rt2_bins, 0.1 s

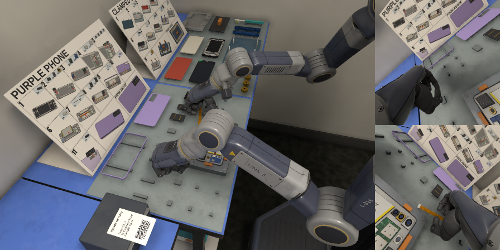R 529 -121 1, 0 0 -100, 99 15 0, 7, tips 17 31 107, 18 63 108, 7 43 75, -10 40 66, -21 40 59. L 532 147 35, 0 0 -100, -100 0 0, 0, tips 18 -40 106, 19 -51 107, 7 -44 64, -10 -43 57, -22 -41 52. Base. Camera 346 537 636, 23 -67 -71, -95 -30 -3

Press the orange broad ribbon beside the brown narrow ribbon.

0 127 129 128 129 129 133 236 128 128 128 128 128 128 128 128 128 128 128 128 128 128 128 128 128 128 128 128 128 255 128 128 128 128 128 128 128 128 128 128 128 128 128 128 128 128 128 128
